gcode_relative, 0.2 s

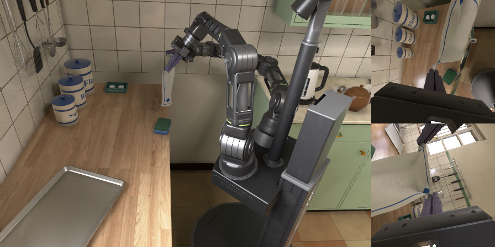R 665 -53 265, 30 95 5, 3 -6 100, 2. L 517 102 277, 41 41 -82, -58 -57 -58, 2. Camera -315 967 824, 52 -63 -58, -75 -66 5

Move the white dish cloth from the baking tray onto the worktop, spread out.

T1 G91 G1 X-3.2 Y-6.3 Z-2.1 A7.0 B-4.0 C2.9 S0.2
T2 G91 G1 X-4.1 Y-5.0 Z-0.8 A0.6 B-0.4 C-0.1 S0.3
